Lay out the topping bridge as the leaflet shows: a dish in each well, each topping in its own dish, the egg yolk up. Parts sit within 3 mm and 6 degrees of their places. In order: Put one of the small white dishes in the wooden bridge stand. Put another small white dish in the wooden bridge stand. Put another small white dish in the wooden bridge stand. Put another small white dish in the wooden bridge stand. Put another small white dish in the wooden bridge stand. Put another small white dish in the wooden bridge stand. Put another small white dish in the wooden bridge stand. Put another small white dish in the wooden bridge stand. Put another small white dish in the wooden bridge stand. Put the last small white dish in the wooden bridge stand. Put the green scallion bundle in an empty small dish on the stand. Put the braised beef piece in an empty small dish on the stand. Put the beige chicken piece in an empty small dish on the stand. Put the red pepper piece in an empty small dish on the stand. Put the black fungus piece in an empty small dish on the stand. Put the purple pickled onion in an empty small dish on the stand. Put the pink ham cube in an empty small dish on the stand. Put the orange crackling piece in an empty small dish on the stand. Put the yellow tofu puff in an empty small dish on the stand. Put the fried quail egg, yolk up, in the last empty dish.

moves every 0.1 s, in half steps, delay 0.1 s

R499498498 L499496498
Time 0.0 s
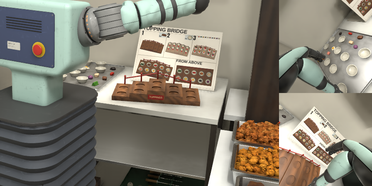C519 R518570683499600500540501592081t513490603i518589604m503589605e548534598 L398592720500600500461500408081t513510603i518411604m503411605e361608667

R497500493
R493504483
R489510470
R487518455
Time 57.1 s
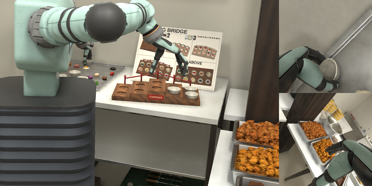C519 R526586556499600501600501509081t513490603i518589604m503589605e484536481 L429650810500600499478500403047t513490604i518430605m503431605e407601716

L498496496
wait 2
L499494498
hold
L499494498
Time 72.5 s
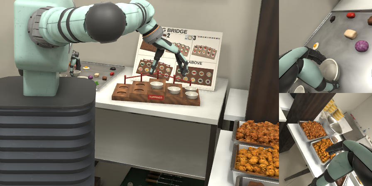C519 R526586556499600501600501509081t513490603i518589604m503589605e484536481 L421650754501600500469500405047t513490604i518431605m504431605e390623665

hold
L497498499
hold
hold
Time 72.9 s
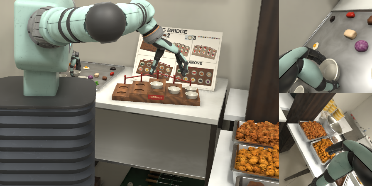C519 R526586556499600501600501509081t513490603i518589604m503589605e484536481 L421650754500600500469500405047t513490604i518431605m504431605e395625665

L500494500
L500488500
L498478501
L498468501
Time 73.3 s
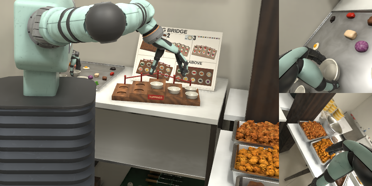C519 R526586556499600501600501509081t513490603i518589604m503589605e484536481 L421649754500600500469500405047t513490604i518431605m504431605e394625665

L500460500
L498454501e496496517
L504448498500504500500
L516446496500508500500
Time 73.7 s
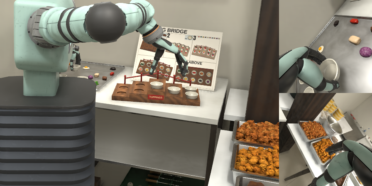C519 R526586556499600501600501509081t513490603i518589604m503589605e484536481 L421641754500600500469500405047t513490604i518431605m504431605e393624668

L527448493500514500500
L541448489500522500500
L550452485500528500500
L554458484497530499500e497488538
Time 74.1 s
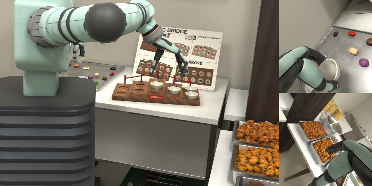C519 R526586556499600501600501509081t513490603i518589604m503589605e484536481 L427629752500600500459500409047t513490604i518431605m504431605e390621674

L556464483497532499500
L558470482500532500500
L558474482499532498500
L553478482499532498500e510492533
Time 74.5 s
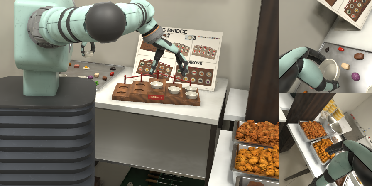C519 R526586556499600501600501509081t513490603i518589604m503589605e484536481 L440622749499600500438500421046t513490604i518431605m504431605e390619682

L551484483499532498500
L553488482499532498500
L553490482500532500500
L553492482500532500500e524498527
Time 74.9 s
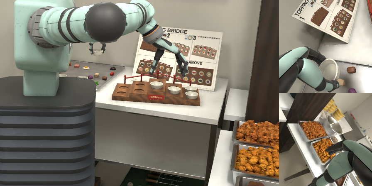C519 R526586556499600501600501509081t513490603i518589604m503589605e484536481 L452618745500600500421500439046t513490604i518431605m504431605e392617690

L551494483499532498500
L554494484499532498500
L554496484499532498500
L553496482499530498500e534500523
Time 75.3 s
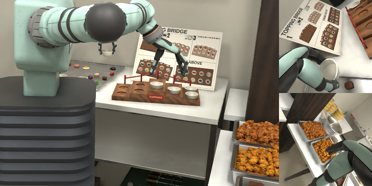C519 R526586556499600501600501509081t513490603i518589604m503589605e484536481 L464618741499600500408499461046t513490604i518431605m504431605e397616696

L552496480500530500500
L554496479500532500500
L556496478499532498500e542498521
L556496478499532498500
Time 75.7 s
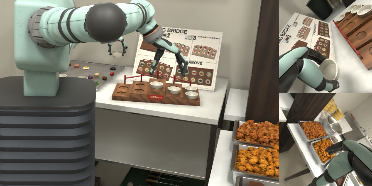C519 R526586556499600501600501509081t513490603i518589604m503589605e484536481 L477618737499600500401499484046t513490604i518431605m504431605e405614702

L556496478500532500500
L558496478502530499500e549494518
L560496477501530497500
L559496475499532498500
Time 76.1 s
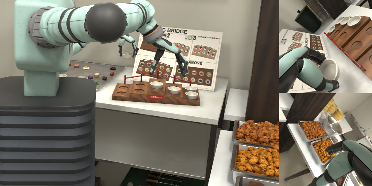C519 R526586556499600501600501509081t513490603i518589604m503589605e484536481 L490618732499600500400499509046t513490604i518431605m504431605e415613707

L561496474499532498500e559492512
L562496472499532498500
L561498470500532500500
L563500469502530499500e565494500
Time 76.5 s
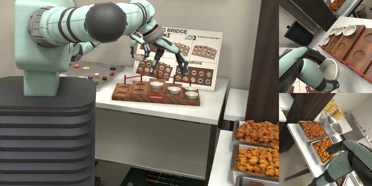C519 R526586556499600501600501509081t513490603i518589604m503589605e484536481 L505618727499600500406500533046t513490604i518431605m504431605e428611710

L564504466501530497500
L566506461499532498500
L567510458499532498500
L567512458499530498500e574492475
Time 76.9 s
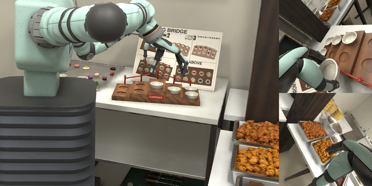C519 R526586556499600501600501509081t513490603i518589604m503589605e484536481 L520620719499600500417500555046t513490604i518431605m504431605e443609710

L564514457501530497500
L564518455502530499500
L560526457502526499500
L554534458499524498500
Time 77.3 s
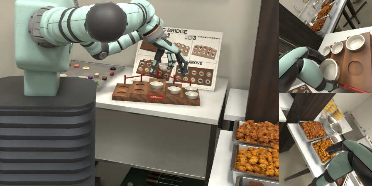C519 R526586556499600501600501509081t513490603i518589604m503589605e484536481 L535624710499600500432500574046t513490604i518431605m504431605e459606705

L539540468499518498500
L517544484
L504542494
L497534499502500499500e504512483
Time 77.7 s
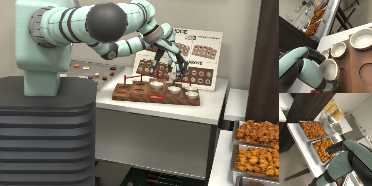C519 R526586556499600501600501509081t513490603i518589604m503589605e484536481 L544633703499600499443500582046t513490604i518431605m504431605e468605699

L496524502i500506499m499505500
L498516501
L499508498
hold
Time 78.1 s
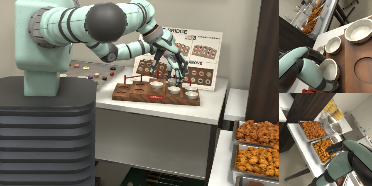C519 R526586556499600501600501509081t513490603i518589604m503589605e484536481 L544640703500600500443500582046t513490604i518431605m503432606e468607696

hold
hold
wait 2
L496496500
hold
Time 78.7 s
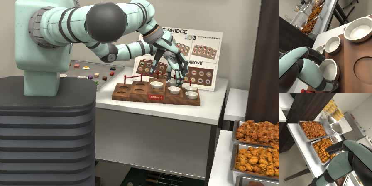C519 R526586556499600501600501509081t513490603i518589604m503589605e484536481 L544640703500600500443500582046t513490604i518431605m503432606e468607696

hold
hold
L498498496
L499498494
L500500496
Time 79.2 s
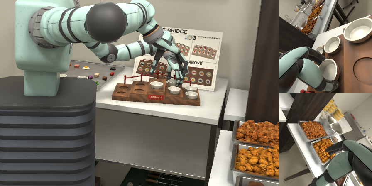C519 R526586556499600501600501509081t513490603i518589604m503589605e484536481 L544641703500600500443500582046t513490604i518431605m503432606e467607696

L501502497
L499504498
L497504499
L497504499
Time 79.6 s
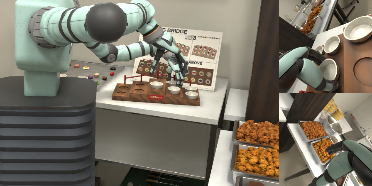C519 R526586556499600501600501509081t513490603i518589604m503589605e484536481 L545642702500600500443500582046t513490604i518431605m503432606e468608695

L497504499
Lt499489499m501504499
hold
hold
